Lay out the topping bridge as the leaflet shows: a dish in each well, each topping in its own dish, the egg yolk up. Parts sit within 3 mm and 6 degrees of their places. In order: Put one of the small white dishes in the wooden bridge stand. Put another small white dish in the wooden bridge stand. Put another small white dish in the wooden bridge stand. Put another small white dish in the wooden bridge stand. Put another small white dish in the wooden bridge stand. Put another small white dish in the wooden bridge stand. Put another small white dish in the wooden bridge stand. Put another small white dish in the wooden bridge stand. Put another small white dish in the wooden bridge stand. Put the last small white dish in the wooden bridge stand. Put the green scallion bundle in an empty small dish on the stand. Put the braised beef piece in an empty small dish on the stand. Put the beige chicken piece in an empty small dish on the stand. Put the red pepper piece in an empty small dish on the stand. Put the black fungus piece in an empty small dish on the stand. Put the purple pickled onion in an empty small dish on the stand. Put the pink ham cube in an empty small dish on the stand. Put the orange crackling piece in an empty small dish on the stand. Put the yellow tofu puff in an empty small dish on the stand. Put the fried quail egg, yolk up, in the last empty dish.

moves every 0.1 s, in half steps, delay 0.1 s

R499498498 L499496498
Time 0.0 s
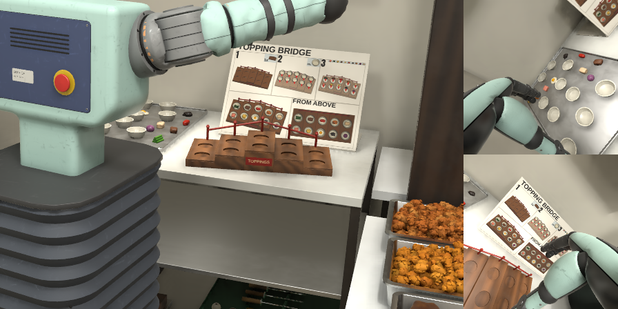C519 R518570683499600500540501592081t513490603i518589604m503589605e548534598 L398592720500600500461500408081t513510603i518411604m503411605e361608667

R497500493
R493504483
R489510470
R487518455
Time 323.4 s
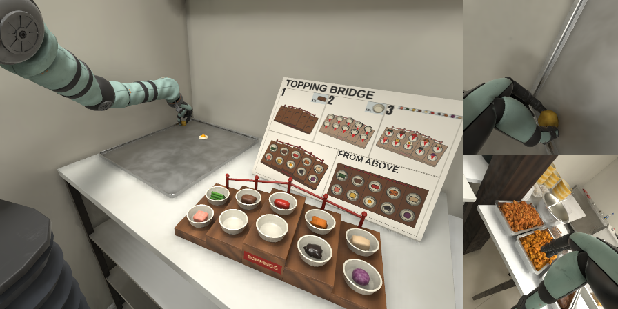C528 R473527210499600501596501471081t513490603i518589604m503589605e406479156 L449592496476595519438500422013t513480604i513445606m506464561e412538406

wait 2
L500492497
L500488497
L499482499
L500478497
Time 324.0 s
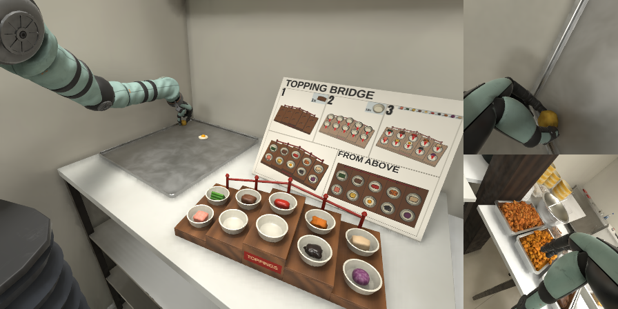C528 R473527210499600501596501471081t513490603i518589604m503589605e406479156 L449591496476595519438500422013t513480604i513445606m506463560e411538406

L501478496
L501480496
L500486497
hold
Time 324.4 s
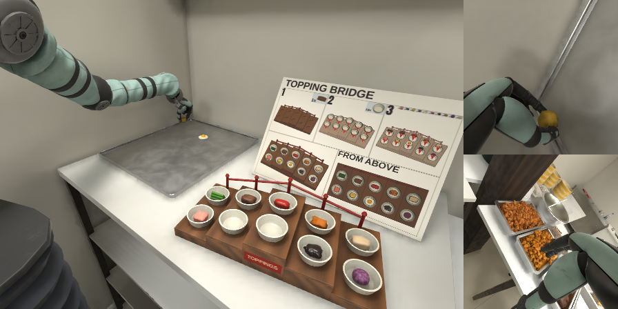C528 R473527210499600501596501471081t513490603i518589604m503589605e406479156 L450588496476595519438500422013t513480604i513445606m506463560e410538406

hold
hold
L501490496
L506482491500502500500
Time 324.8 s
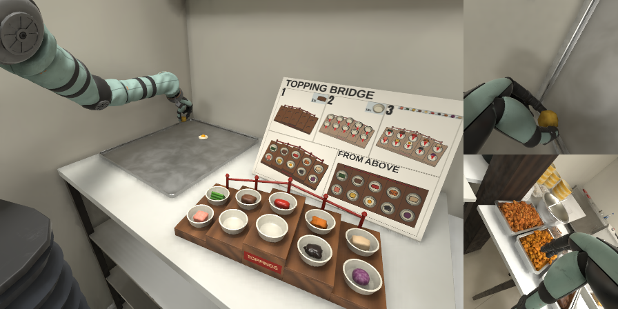C528 R473527210499600501596501471081t513490603i518589604m503589605e406479156 L450587496476595519438500422013t513480604i513445606m506463560e409538407

L517474483500508500500
L531468471500514500500
L545464457500520500500
L553462446500526500500
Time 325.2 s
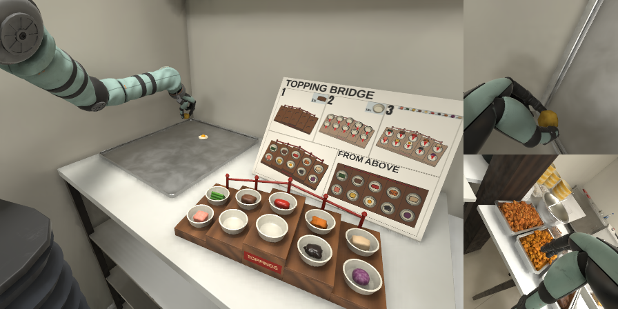C528 R473527210499600501596501471081t513490603i518589604m503589605e406479156 L455582491478595521432500427013t513480604i513445606m506463560e407538406

L556464440500528500500
L555466439499528499500
L553466437499530499500
L552468436499532499500e499506496
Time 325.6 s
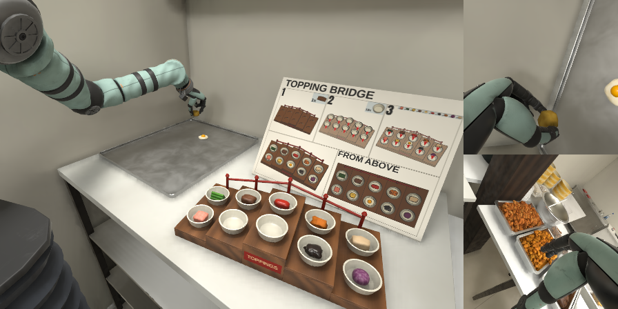C528 R473527209499600501596501471081t513490603i518589604m503589605e406479156 L468574478483595526418500443013t513480604i513445606m506464560e404540404

L552472433497532500500
L550474432499532501500
L547474429500532500500
L545476426499532499500
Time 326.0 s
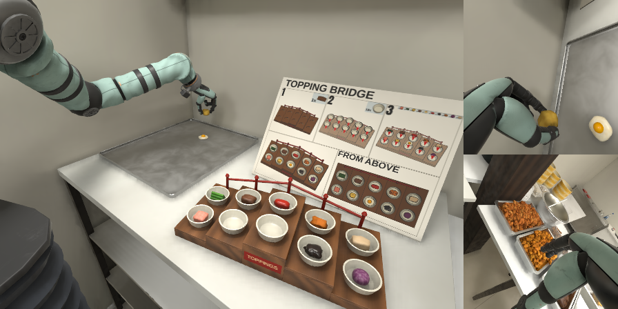C528 R473527209499600501596501471081t513490603i518589604m503589605e406479156 L480569463489595530407500464013t513480604i513445606m506464560e404541403

L543480425499534499500
L545482423499536499500
L540482422497536500500
L536486423497536500500e508502500
